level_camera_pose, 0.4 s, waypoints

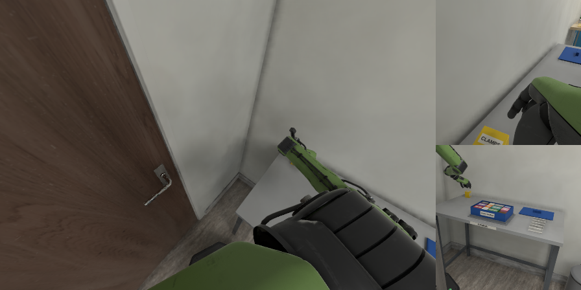R 434 670 453, 22 85 47, 91 -1 -40, 36, tips 15 12 124, 15 81 125, 6 43 73, -10 41 66. Base. Head -25 52. Camera 779, 0 79 61, 100 0 0
R608668363522585547591499460036t500500500i500500500m500500500r500500500 B500500500 E500500

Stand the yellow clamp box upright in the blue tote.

R612668369524586544588500452039t500499500i500502500m500500501r500500501
